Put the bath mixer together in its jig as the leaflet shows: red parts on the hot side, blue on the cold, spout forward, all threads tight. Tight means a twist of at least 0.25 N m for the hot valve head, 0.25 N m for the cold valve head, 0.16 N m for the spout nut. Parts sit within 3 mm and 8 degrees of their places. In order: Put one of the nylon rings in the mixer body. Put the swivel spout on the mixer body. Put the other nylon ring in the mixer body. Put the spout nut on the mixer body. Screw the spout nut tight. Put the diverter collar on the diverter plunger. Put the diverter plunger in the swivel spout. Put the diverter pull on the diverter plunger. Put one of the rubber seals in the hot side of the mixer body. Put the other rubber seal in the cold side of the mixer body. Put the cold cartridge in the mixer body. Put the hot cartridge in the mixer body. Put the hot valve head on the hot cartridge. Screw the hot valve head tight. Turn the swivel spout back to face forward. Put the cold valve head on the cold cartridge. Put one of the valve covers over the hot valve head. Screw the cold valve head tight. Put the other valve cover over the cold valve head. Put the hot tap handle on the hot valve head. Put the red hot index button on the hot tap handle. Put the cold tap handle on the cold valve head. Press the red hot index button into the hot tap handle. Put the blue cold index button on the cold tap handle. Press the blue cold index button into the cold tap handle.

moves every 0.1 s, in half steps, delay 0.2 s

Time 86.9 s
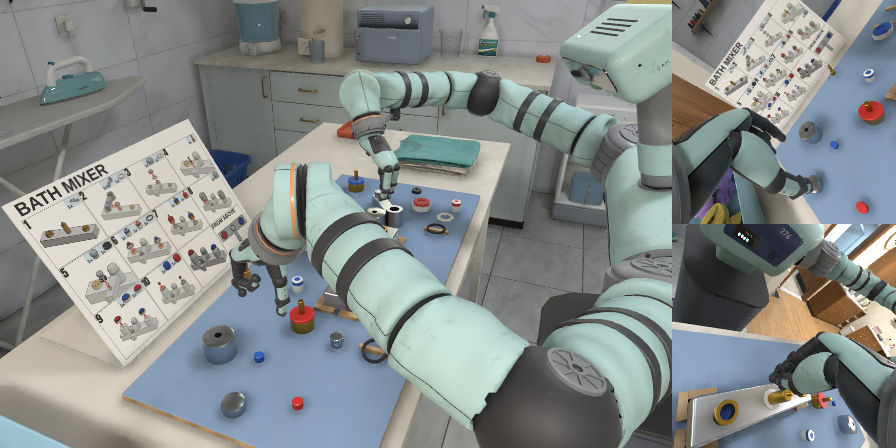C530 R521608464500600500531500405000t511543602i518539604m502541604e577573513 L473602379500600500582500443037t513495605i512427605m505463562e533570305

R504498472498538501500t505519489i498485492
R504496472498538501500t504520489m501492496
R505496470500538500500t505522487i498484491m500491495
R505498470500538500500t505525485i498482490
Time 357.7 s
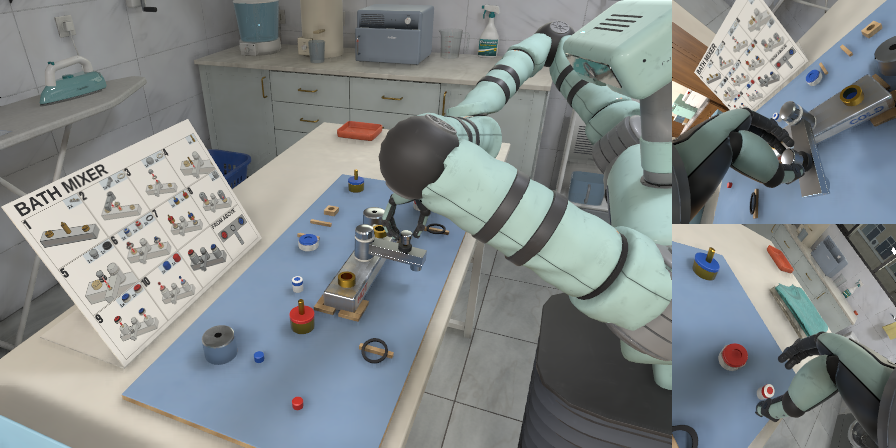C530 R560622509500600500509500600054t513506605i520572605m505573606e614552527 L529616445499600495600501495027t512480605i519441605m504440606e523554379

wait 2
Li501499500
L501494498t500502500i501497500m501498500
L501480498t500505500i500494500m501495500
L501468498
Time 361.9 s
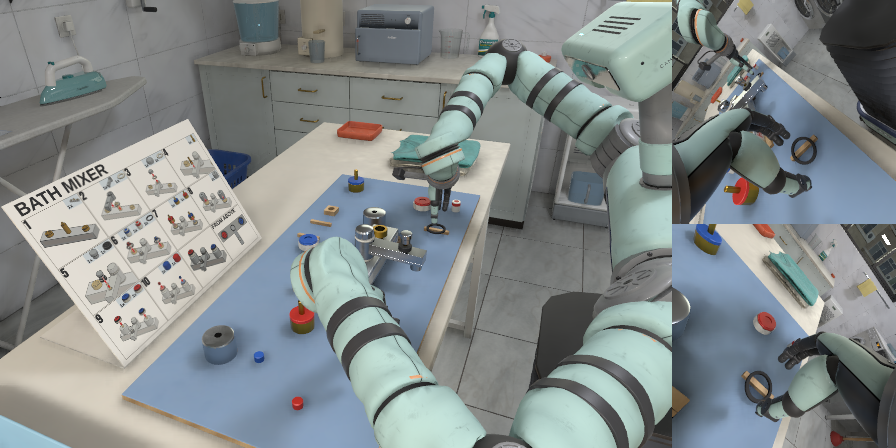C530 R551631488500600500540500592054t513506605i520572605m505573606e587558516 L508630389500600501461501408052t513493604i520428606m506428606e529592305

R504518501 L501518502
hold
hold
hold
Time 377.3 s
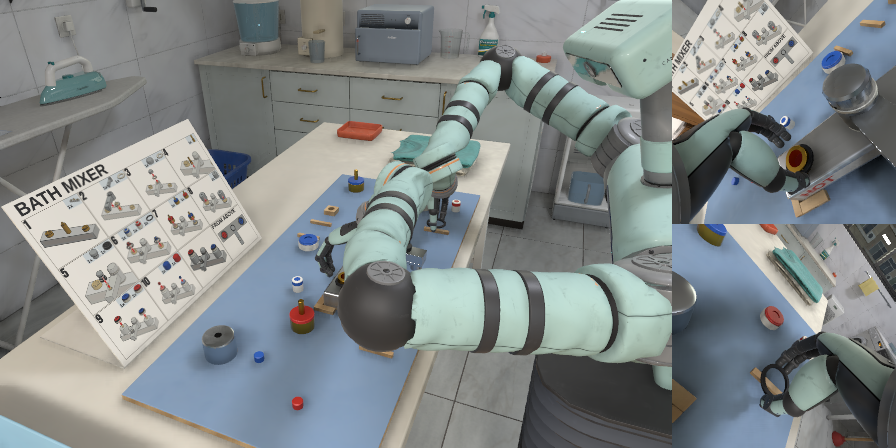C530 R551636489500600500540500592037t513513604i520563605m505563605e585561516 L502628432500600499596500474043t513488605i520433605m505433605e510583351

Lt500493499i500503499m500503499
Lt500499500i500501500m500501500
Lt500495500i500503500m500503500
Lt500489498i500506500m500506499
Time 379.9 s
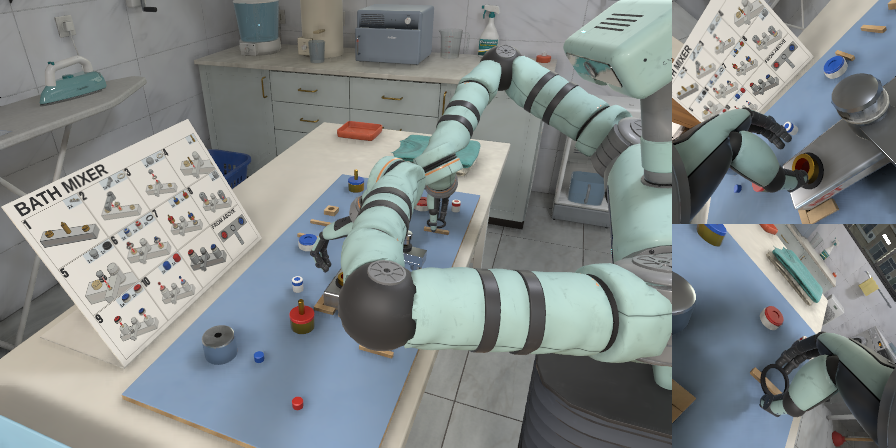C530 R551636489500600500540500592037t513513604i520563605m505563605e585561516 L497626434500600499594500466039t513487604i520435605m505435605e510585350

L442502518501538502500t500497500i500501500m500501500
L449510516502536501500t500492499i500504500m500504500
L463522512502522501500t500499500i500501500m500501500
L479528508t500503500
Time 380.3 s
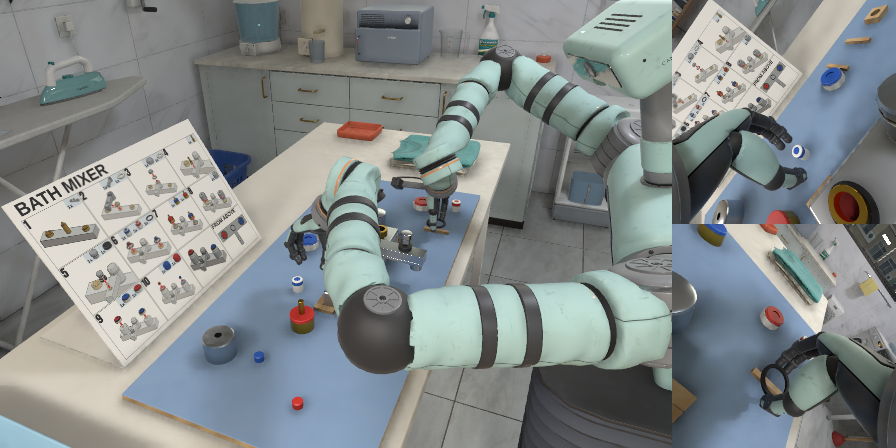C530 R551636489500600500540500592037t513513604i520563605m505563605e585561516 L485626437500600499583499443034t513484604i520437605m505437605e510590349

L490528505501502502500
L498524501
L500520500t500501500
L502514501
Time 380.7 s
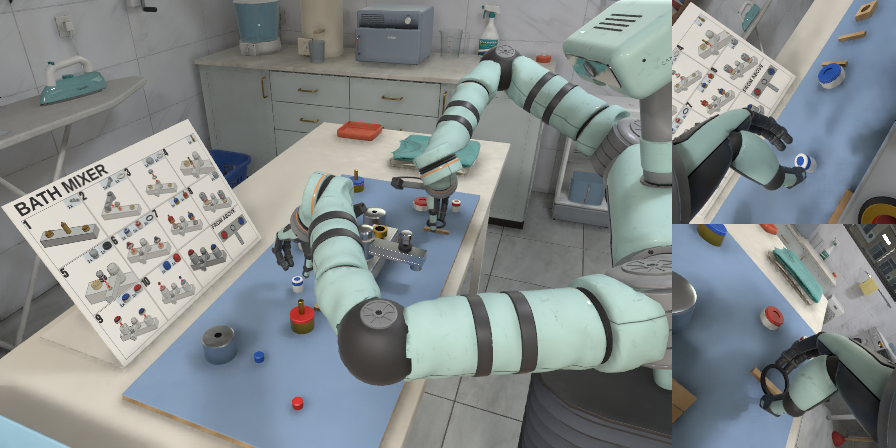C530 R551636489500600500540500592037t513513604i520563605m505563605e585561516 L479632439500600499576500435033t513483604i520438605m505438605e510595351

L502506501
L502500499
hold
hold
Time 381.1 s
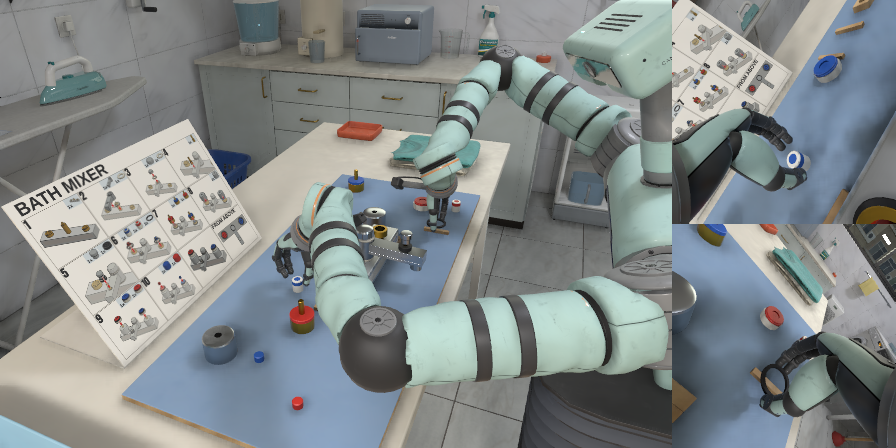C530 R551636489500600500540500592037t513513604i520563605m505563605e585561516 L479636439499600500576500435034t513484604i520438605m506438605e510598351

L504498499t500498500i500501500m500501500
L505500497t500496500
L506502495t500498500m500502500
L506502495t500499500m500501500
Lt500495500i500503500m500503500
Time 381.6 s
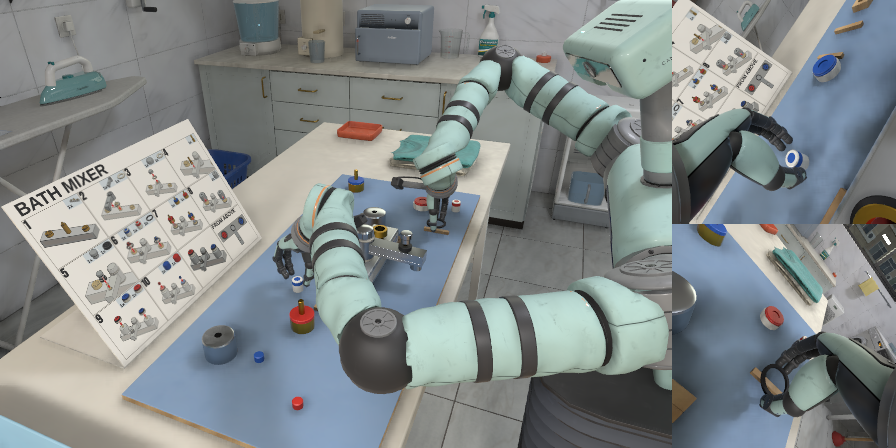C530 R551636489500600500540500592037t513513604i520563605m505563605e585561516 L479636439499600500576500435031t513482604i520438605m505438605e511598350

Lt500501500i500499500m500499500
Lt500496500i500502500m500502500
Lt500499500
Lt500496500i500504500m500504500
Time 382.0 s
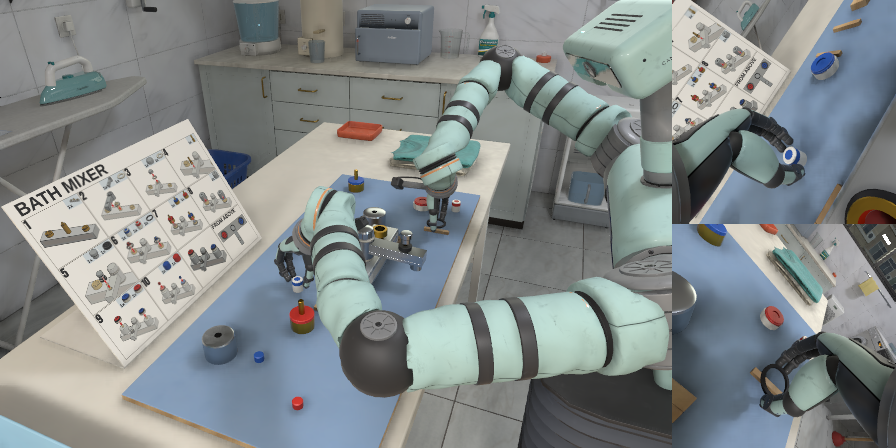C530 R551636489500600500540500592037t513513604i520563605m505563605e585561516 L479637438499600500576500435028t513480604i520439605m505440605e511598350

Lt500496500i500504500m500504500
Li500504500m500504500
Lt500497500i500504500m500504500
Lt500497500i500504500m500505500
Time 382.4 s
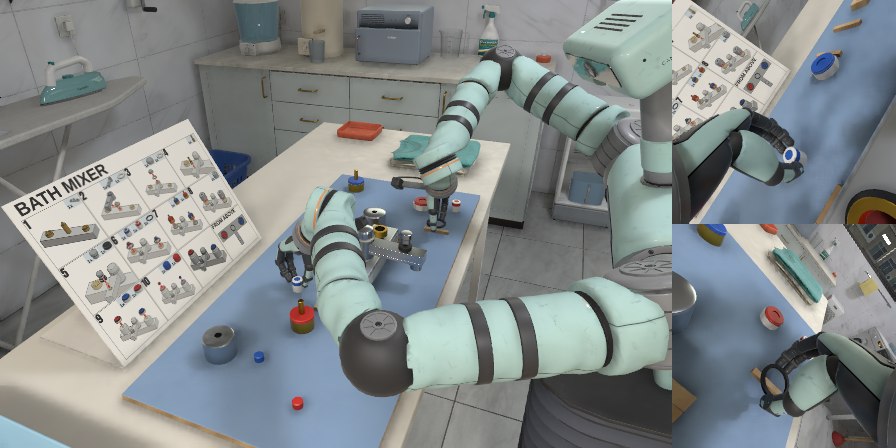C530 R551636489500600500540500592037t513513604i520563605m505563605e585561516 L479637438499600500576500435019t513476604i520444605m505444605e511598350

Lt500501500i500504500m500499500
Lt500499500i500501500m500501500
Lt500494498i500501499m500502499
Lt500491498i500502499m500504499
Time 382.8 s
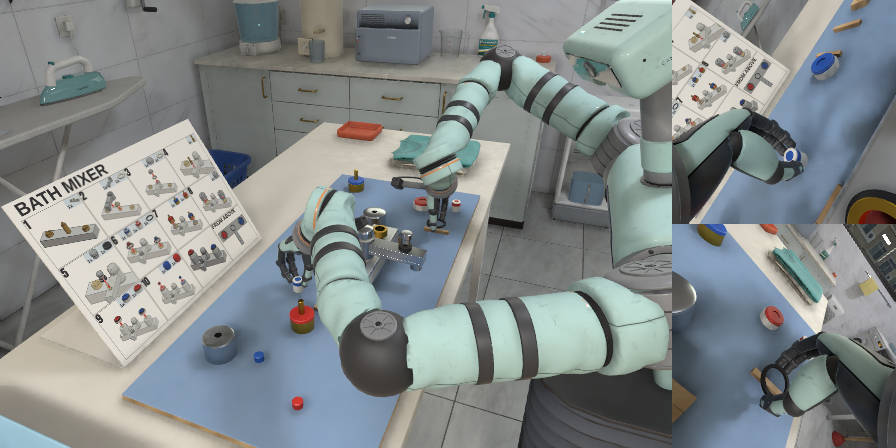C530 R551636489500600500540500592037t513513604i520563605m505563605e585561516 L479637438499600500576500435017t513476605i520447605m505446605e511598350

Lt500493498m500503499
Li499503499
Lm500504498
Lt501493498
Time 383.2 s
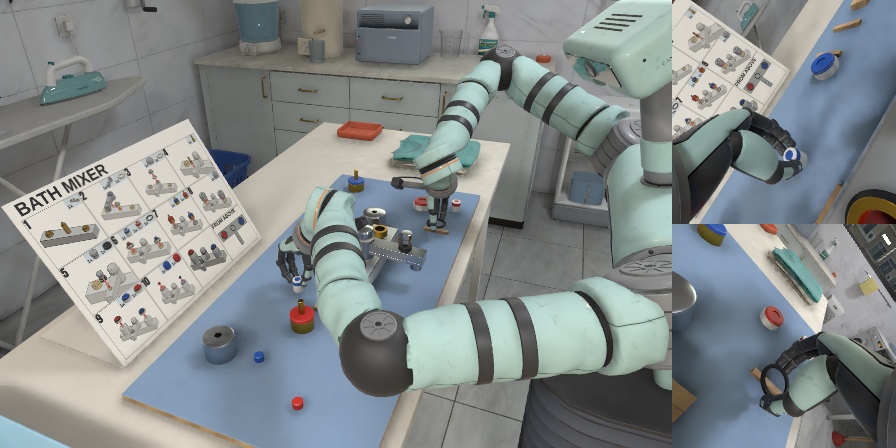C530 R551636489500600500540500592037t513513604i520563605m505563605e585561516 L479637438499600500576500435014t513473604i520447605m506446605e511598350

hold
L502490499t501492498i500503499
L502474499m499504499
L501464496
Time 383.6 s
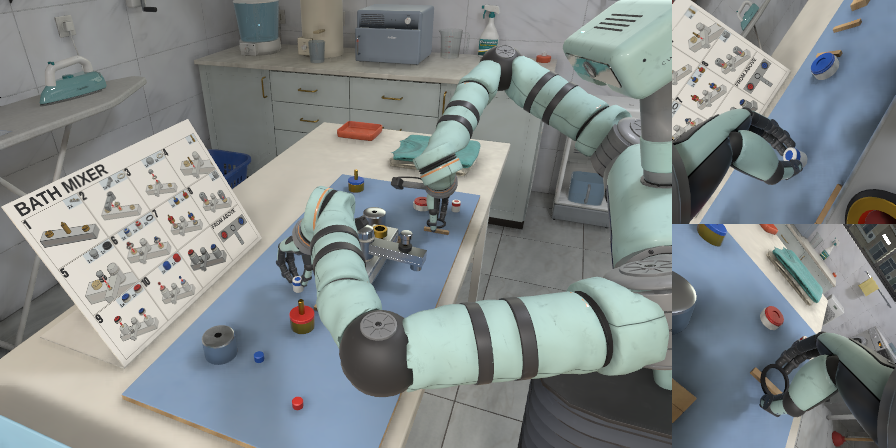C530 R551636489500600500540500592037t513513604i520563605m505563605e585561516 L479637438499600500576500435014t513474604i520447605m506447605e511598350

L500462494m500505499
L498462487500496500500i499504499
L496462478500486500500t500492498m500505498
R499488498 L494462471500480500500
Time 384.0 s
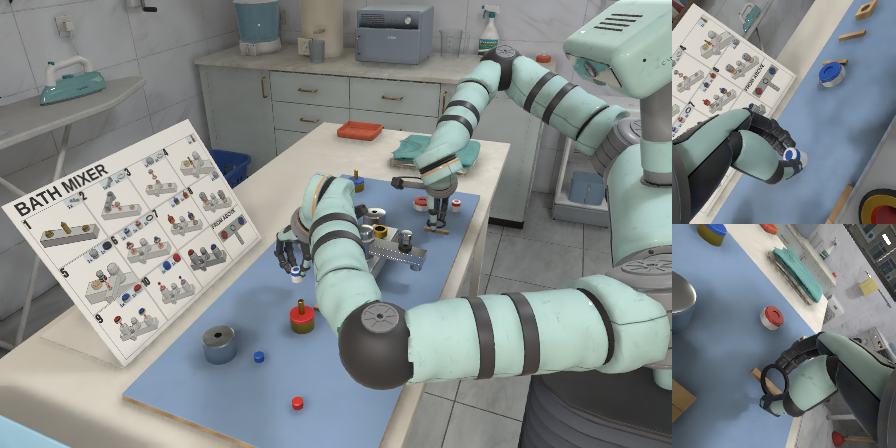C530 R551636489500600500540500592037t513513604i520563605m505563605e585561516 L479630437499600500577501436014t513473604i520447605m505447605e510595349

R493470496 L493460467500478500500t500491498
R488456492 L494460463500476500500t500491497
R484456489 L495460461500476500500t500490497
R477464487500494500500 L493462460498478499500
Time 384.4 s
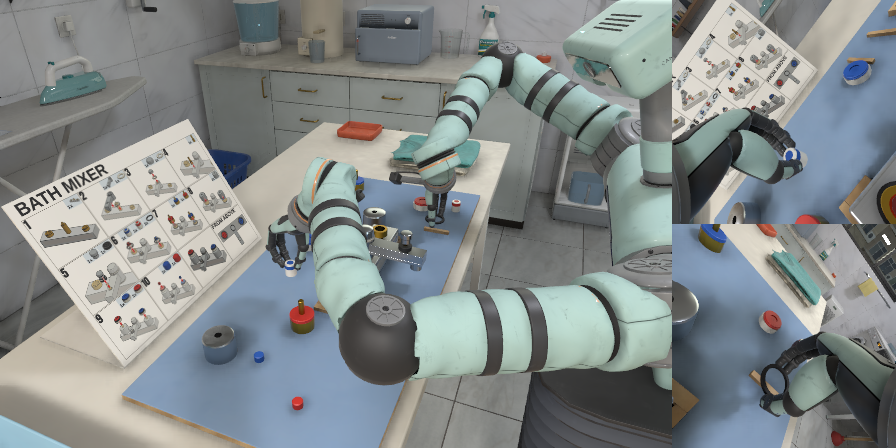C530 R549632488500600500540500592037t513513604i520563605m505563605e585559515 L477622431499600500585501448014t513473604i520447605m505447605e511589346

R464476481500484500500 L490462462498478499500m500505498
R452484478500476500500e474500474 L492464462500478500500i499504499
R445488473499474502500 L492464462500478500500
R444492471499474502500 L492464464498478499500
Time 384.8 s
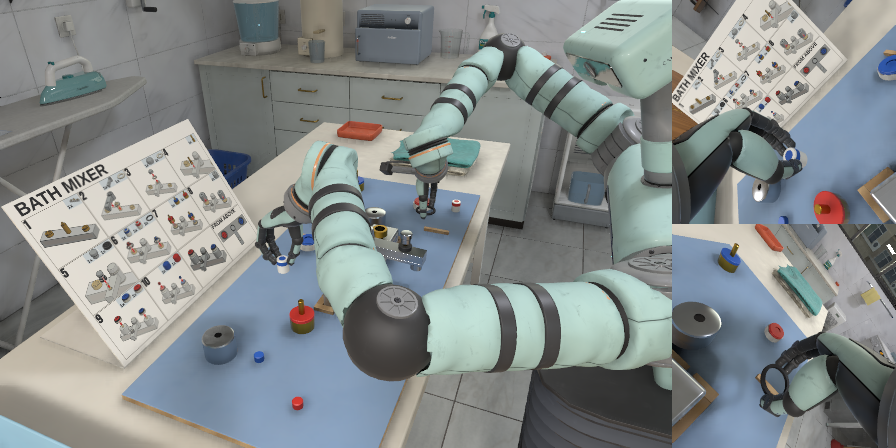C530 R542626484501600500532500595037t513513604i520563605m505563605e584555510 L475614423499600500593500464013t513473604i520447605m505447605e512583342

R444492469501474502500 L494462465498478499500
R446494472501474502500 L496468470500482500500
R451498475499474502500 L500482485500490500500
R458502479499478502500
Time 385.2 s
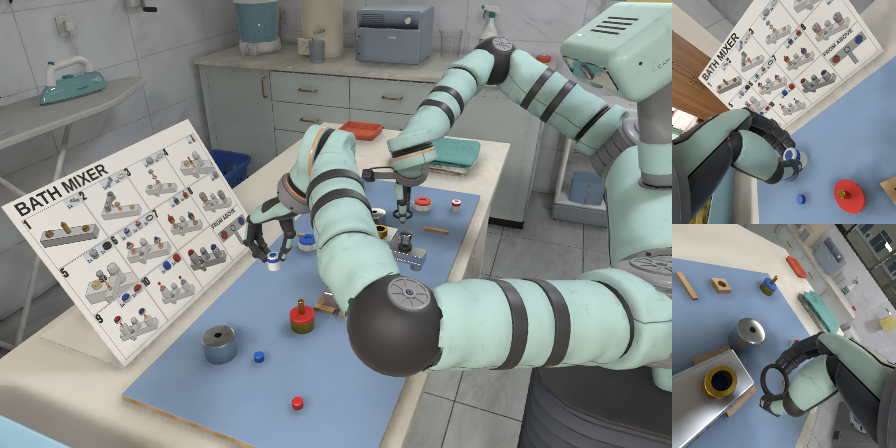C530 R529624478500600501513499599037t513513604i520563605m505563605e577555503 L473607415500600500598500480014t513473604i520447605m505447605e513578338

R467506484
R478510489
R485512494
R493510496
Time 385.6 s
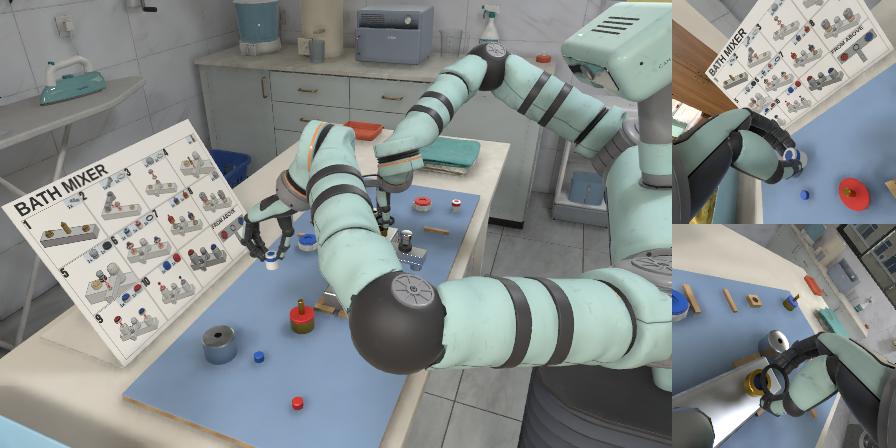C530 R520626474500600501501499600037t513513604i520563605m505563605e572556497 L473606414500600500598500483014t513473604i520447605m505447605e513577337

hold
hold
hold
hold
hold
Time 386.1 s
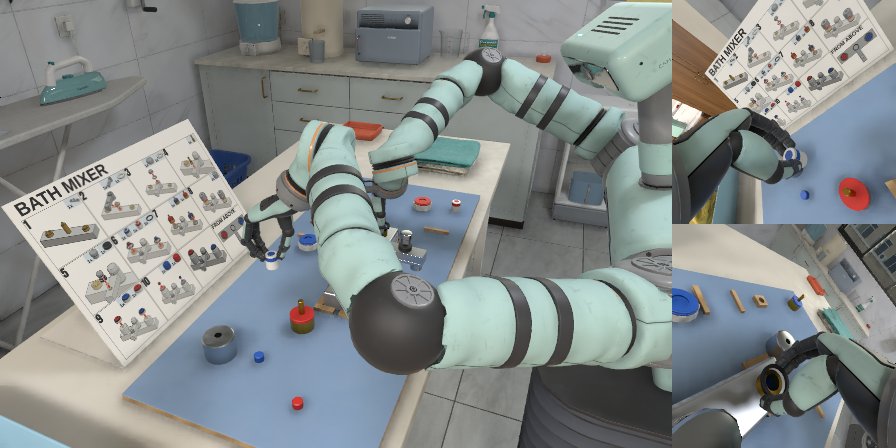C530 R518628473500600501501499600037t513513604i520563605m505563605e571558495 L473606414500600500598500482014t513473604i520447605m505447605e513577337

hold
R504498501
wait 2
R502500501
R502502501
R502502501
R502502501
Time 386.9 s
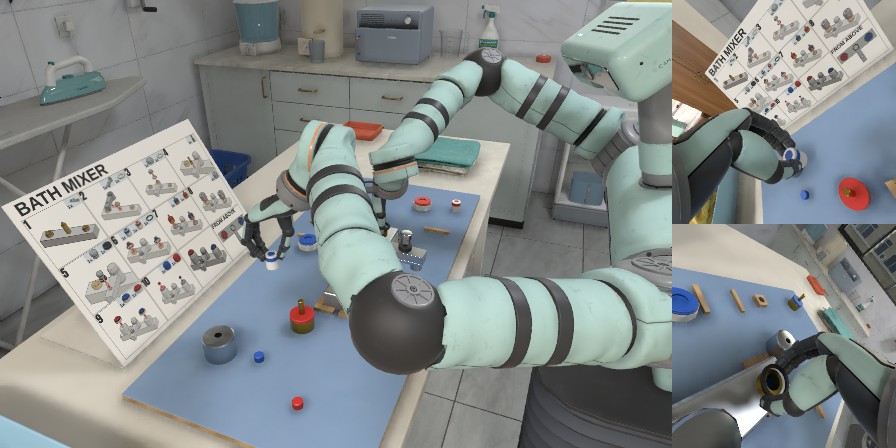C530 R519628473500600501501499600037t513513604i520563605m505563605e571558495 L473606414500600500598500482014t513473604i520447605m505447605e513577337

R504502501
R504502501
R504504501
R502504501
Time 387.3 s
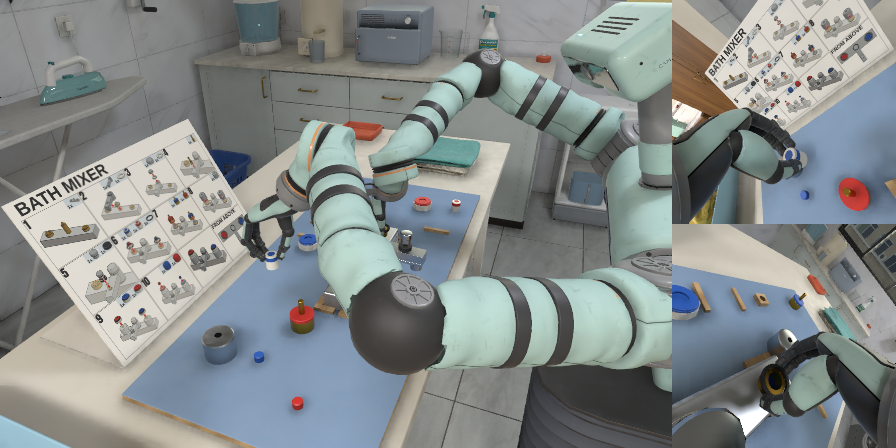C530 R519629473500600501501499600037t513513604i520563605m505563605e570559496 L473606414500600500598500482014t513473604i520447605m505447605e513577337

R502504501
R502504501
Rt500504500i500498500m500498500
Rt500504500
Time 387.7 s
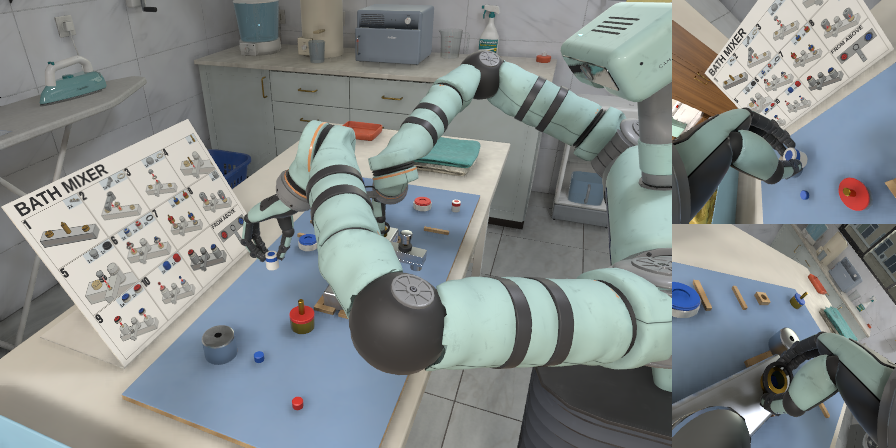C530 R519631473500600501501499600034t513514604i520561605m505561605e570560496 L473606414500600500598500482014t513473604i520447605m505447605e513577337

Rt500504500
Rt500505500i500499500m500498500
Rt500503500
Rt500501500m500499500
